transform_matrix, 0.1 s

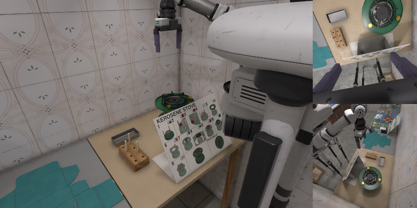R 664 -74 535, 0 0 -100, 0 -100 0, 110. Base. Camera 30 452 671, 73 -51 -45, -59 -80 -5
matrix: 1.000 0.000 -0.002 0.664 0.000 -1.000 0.002 -0.074 -0.002 -0.002 -1.000 0.535; gripper: 0.110
base: 0.000 0.000 0.000

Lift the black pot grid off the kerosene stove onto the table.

matrix: 1.000 0.000 0.000 0.662 0.000 -1.000 0.000 -0.073 0.000 0.000 -1.000 0.536
base: 0.009 -0.010 0.000
